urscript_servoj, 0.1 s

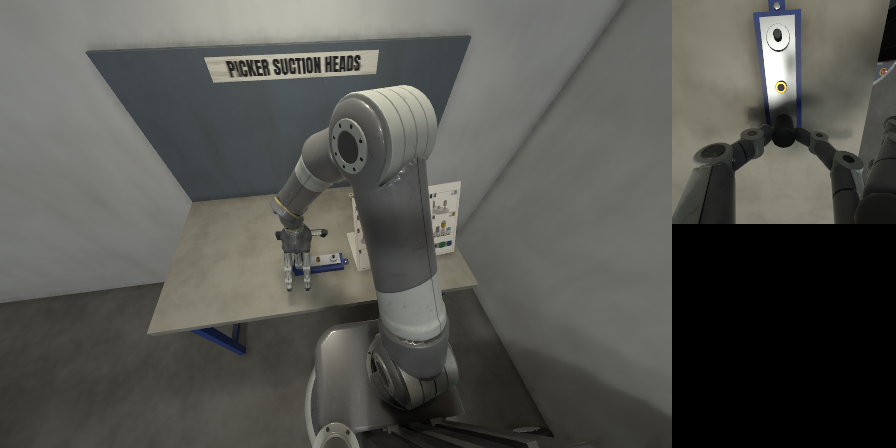R joints -15 26 17 121 -24 39 -144, 452 224 89, 0 0 -100, -100 9 0, 26, tips 0 -26 176, 30 124 157, 0 23 178, -30 125 157. Torso joints 775. Base. Head -7 52. Camera 15 148 818, 62 -8 -78, -12 -99 0
servoj([-0.2618, 0.4621, 0.2944, 2.1162, -0.4122, 0.6848, -2.5087])
rq_move(211)
set_thumb([0.000, -0.026, 0.176])
set_index([0.030, 0.124, 0.157])
set_middle([0.000, 0.023, 0.178])
set_ring([-0.030, 0.125, 0.157])
set_torso([0.775])
set_base([0.000, 0.000, 0.0000])
set_head([-0.1213, 0.8992])

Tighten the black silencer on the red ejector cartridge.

servoj([-0.2619, 0.4625, 0.2946, 2.1167, -0.4125, 0.6843, -2.5077])
rq_move(240)
set_thumb([0.000, -0.006, 0.168])
set_index([0.030, 0.117, 0.163])
set_middle([0.000, -0.010, 0.162])
set_ring([-0.030, 0.117, 0.163])
set_base([0.000, 0.000, 0.0002])
